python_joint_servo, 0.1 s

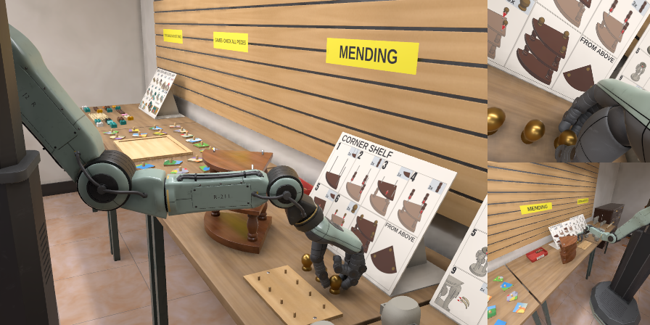R joints 98 28 65 3 -56 -5, 13 -684 29, 0 0 -100, -7 -100 0, 19, tips 19 37 148, 31 74 150, 8 76 150, -13 48 73. Torso joints 668. Base. Camera -854 -305 576, 94 -19 -29, -20 -98 0
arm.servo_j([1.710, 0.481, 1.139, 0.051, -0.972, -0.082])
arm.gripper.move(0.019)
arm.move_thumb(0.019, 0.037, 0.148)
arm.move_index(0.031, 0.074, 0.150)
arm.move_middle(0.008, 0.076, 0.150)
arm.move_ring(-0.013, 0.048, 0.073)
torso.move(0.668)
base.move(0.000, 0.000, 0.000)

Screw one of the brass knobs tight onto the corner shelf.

arm.servo_j([1.710, 0.481, 1.145, 0.050, -0.978, -0.082])
arm.gripper.move(0.004)
arm.move_thumb(0.020, 0.050, 0.144)
arm.move_index(0.030, 0.066, 0.148)
arm.move_middle(0.007, 0.069, 0.147)
arm.move_ring(-0.013, 0.049, 0.070)
torso.move(0.669)
